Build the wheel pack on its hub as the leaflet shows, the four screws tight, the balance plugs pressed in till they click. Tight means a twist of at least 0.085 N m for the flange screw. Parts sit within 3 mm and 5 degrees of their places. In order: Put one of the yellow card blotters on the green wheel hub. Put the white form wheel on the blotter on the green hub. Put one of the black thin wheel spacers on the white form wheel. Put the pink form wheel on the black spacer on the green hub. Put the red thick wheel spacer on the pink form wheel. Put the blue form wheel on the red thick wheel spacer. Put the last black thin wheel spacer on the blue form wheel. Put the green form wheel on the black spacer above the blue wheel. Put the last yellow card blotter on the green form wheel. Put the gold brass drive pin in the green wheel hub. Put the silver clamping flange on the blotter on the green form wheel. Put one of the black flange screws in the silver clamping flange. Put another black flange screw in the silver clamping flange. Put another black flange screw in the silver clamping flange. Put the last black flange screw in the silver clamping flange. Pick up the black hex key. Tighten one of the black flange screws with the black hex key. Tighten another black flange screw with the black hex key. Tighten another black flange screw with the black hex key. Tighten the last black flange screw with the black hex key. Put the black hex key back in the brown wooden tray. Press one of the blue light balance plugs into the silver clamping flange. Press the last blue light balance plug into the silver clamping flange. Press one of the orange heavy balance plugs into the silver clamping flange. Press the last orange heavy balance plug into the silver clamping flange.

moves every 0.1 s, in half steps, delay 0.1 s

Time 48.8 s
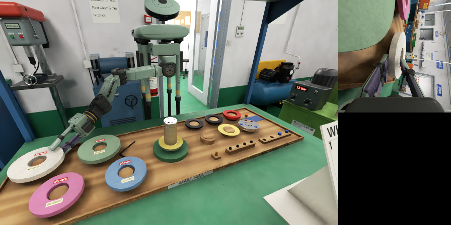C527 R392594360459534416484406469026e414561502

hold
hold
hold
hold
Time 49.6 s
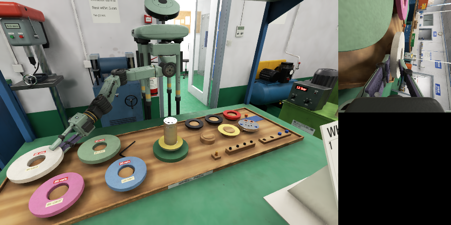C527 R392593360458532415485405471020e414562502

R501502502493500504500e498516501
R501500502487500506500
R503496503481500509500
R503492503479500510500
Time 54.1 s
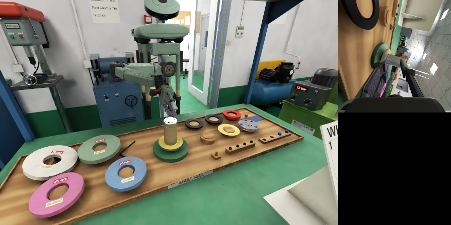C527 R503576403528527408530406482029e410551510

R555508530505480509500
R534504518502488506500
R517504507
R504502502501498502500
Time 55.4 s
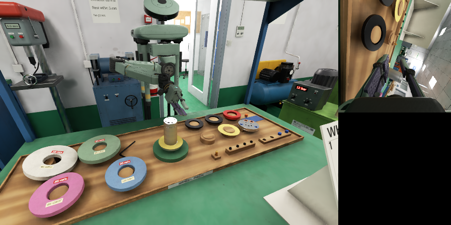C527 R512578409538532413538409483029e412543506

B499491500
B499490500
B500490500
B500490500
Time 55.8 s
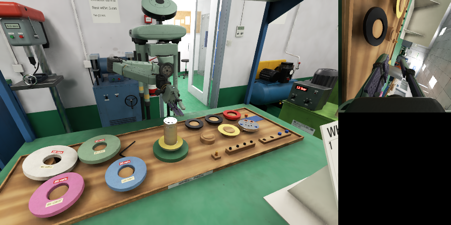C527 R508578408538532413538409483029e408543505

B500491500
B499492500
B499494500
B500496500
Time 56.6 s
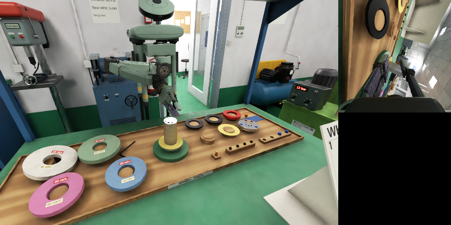C527 R504578406538532413538409483029e404543503

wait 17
R503500500
R507500502 B500500498
R510500502500498500500 B500500496
R514500504 B500500494
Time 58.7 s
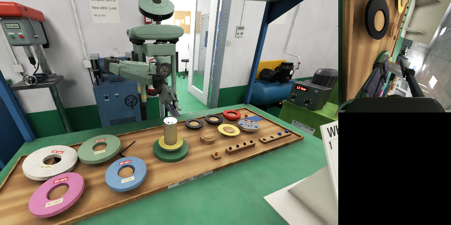C527 R505578406538532413538409483029e404543503

R517500504500498500500 B501500493
R521500506500496500500 B501500492
R525500508500496500500 B501500491
R528500508500496500500 B500500490
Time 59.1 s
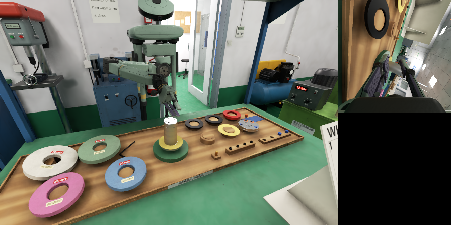C527 R504578406538532413538409483029e403543502

R531500508500494500500 B500500488
R535500510500494500500 B501500486
R536500511500494500500 B501500485
R540500510500494500500 B501500485
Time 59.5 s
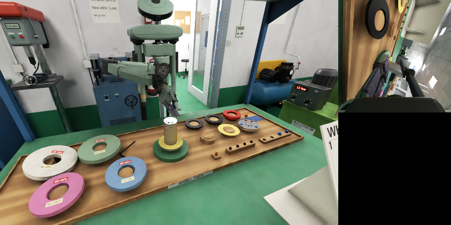C527 R504578406538532413538409483029e402544500

R545500512500494500500 B501500483
R546500513500492500500 B502500482
R549500514500492500500 B502500481
R551500514500492500500 B501500480
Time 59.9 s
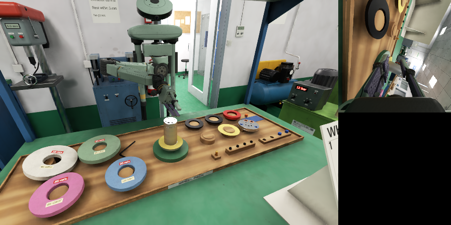C527 R504578406538532413538409483029e400544497

R554500517500492500500e522496465 B501500479
R554500517500492500500 B501500478
R557500517500490500500 B501500478
R558502516500490500500 B501500477
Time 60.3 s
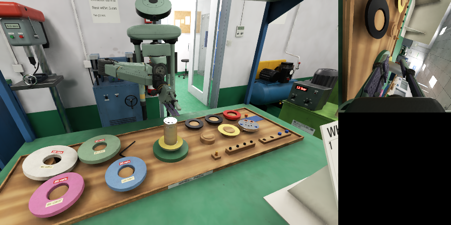C527 R504578406537532413538409483029e398544493

R563500517500490500500 B502500476
R563500517500490500500 B502500476
R561500516500490500500 B502500476
R563500517500490500500e533498458 B502499475
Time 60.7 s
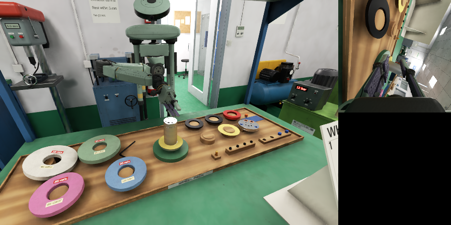C527 R504578406538532413538409483029e397545488

R564500519500490500500e533496458 B502499474
R564500519500490500500e533498458 B501500474
R564498519500490500500e533502458 B501500475
R567498519500490500500e534500457 B501500475
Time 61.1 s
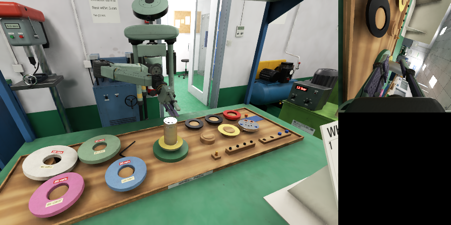C527 R503578406537532413538409483029e395545484

R563500517502490499500 B502500475
R561502516500490500500 B502500475
R561500516500490500500 B502500476
R560500517500490500500 B501500476
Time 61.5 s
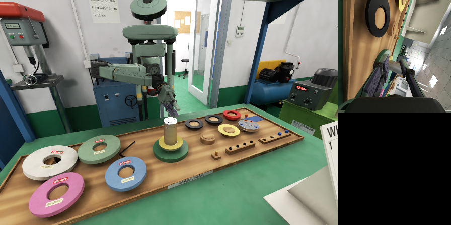C527 R503578406537532413538409483029e393545479

R560500517500490500500 B501500477
R560500517500492500500 B502500477
R558500516500492500500e537496463 B502500477
R554500514500492500500e532498467 B501500478
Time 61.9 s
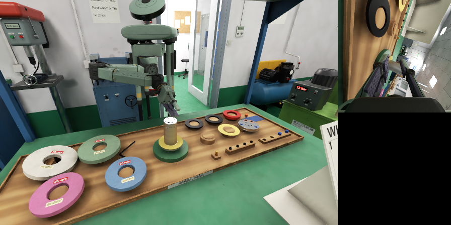C527 R503578406537532413538409483029e392546476

R551498514500492500500e529502470 B501500479
R550500515500492500500e530498471 B501500481
R549502514500492500500 B502500481
R545500512500492500500 B501500482
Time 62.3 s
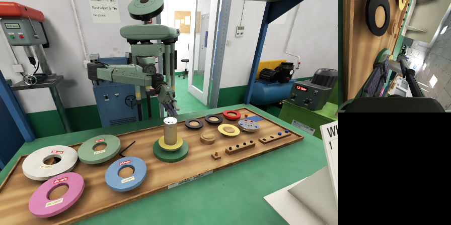C527 R503578406537532413538409482029e392546473

R542498512500492500500 B501500483
R539500511500494500500 B501500485
R538500510499494498500 B501500486
R533500508 B501500487
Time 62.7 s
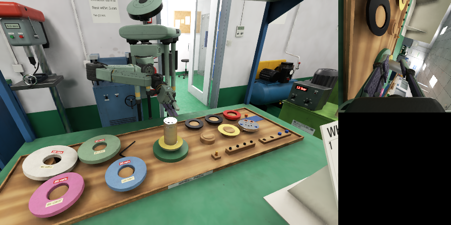C527 R502578406537532413538409483029e391546471

R531500508500496500500 B501500488
R528500508500496500500 B501500489
R522500504500496500500 B500500490
R518500506500496500500 B500500492
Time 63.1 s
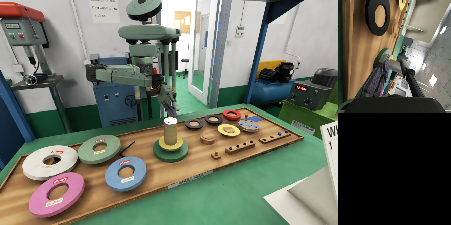C527 R502578406536532412538409483029e391547469

R515500505 B500500494
R513500502500498500500 B501500496
R508500501 B501500497
R504500502 B500500498
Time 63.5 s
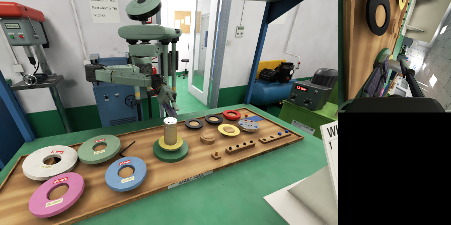C527 R502578406536532412538409483029e391548468

R512500505500498500500e510490494
R522500507500496500500e515490490 B500500499
R521500506e516498488 B501500498
R515502505500498500500 B502500496
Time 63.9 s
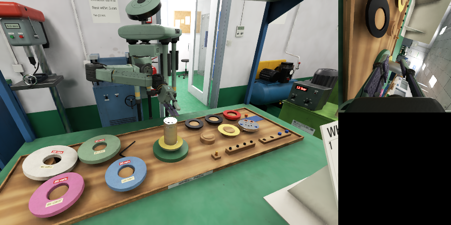C527 R504578407538532413538409483029e392546467

R515500508500498500500 B503500495
R516500510500496500500 B504500494
R520500511 B504500494
R523500514500496500500 B505500492
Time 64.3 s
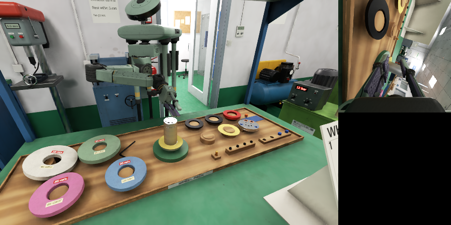C527 R505578406538532413538409483029e392547465

R524500516 B505500491
R528500518500496500500 B506500490
R533500519500496500500 B506500489
R537500521500494500500 B507500487
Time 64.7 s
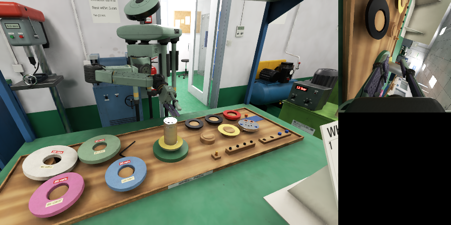C527 R505578407538532413538409483029e392547462

R540500521500494500500 B508500487
R542500524500494500500 B509500486
R545500527500494500500e536496477 B509500485
R546500529502494499500e539494477 B509500484
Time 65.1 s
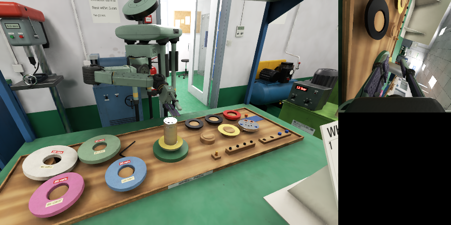C527 R505578406538532413538409484029e392548457

R550500531500492500500 B510499483
R553500531500492500500 B511499481
R553500531500492500500 B511500481
R556500534500492500500 B511500480
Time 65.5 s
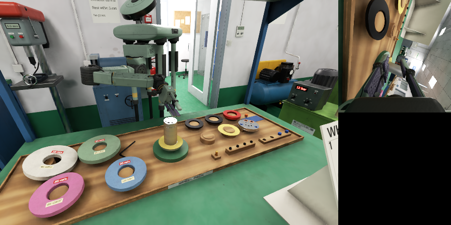C527 R505578407538532413538409483029e392547452

R560500536500492500500 B512500480
R561500537500492500500e556498473 B512500479
R561500537500492500500e557496474 B513500479
R565500539500490500500e558498476 B513500478
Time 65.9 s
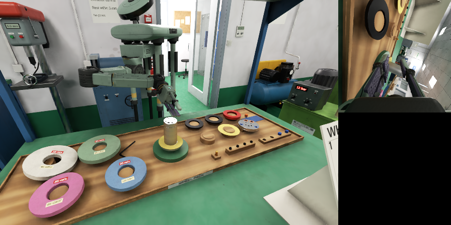C527 R505578407538532413538409483029e393548446

R564500537500490500500e560500477 B513500477
R565500539500490500500e560502477 B513500477
R568500542500490500500e563502478 B514500476
R571500542500490500500e568502478 B514500475
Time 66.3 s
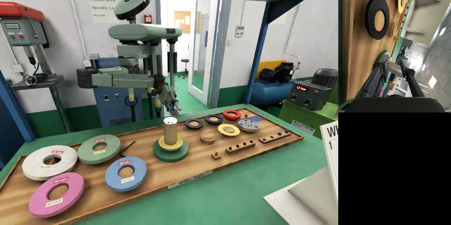C527 R505578406538532413538409483029e394548440

R571500542500490500500e567502479 B515499475
R572500544500490500500e568504481 B515499475
R572500544500490500500e569504482 B515500475
R572500544500490500500e568504484 B514500475
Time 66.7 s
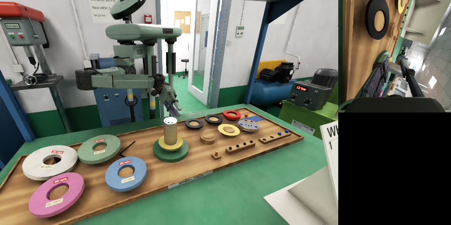C527 R504578406538532413538409483029e396548434

R575500547500490500500e569498485 B515500475
R573500545500490500500 B515500474
R572500544500490500500 B515500474
R573500545500488500500 B515500474
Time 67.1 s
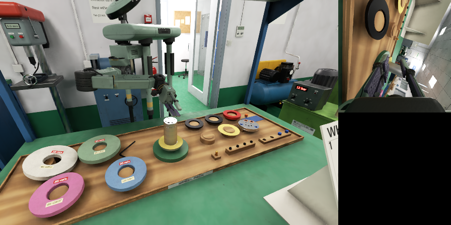C527 R505578407538532413538409483029e397548430

R573498545500488500500e566500493 B515499475
R572500544502490499500e567498495 B514499475
R572500544502490499500 B514500475
R572500544500490500500 B515500475
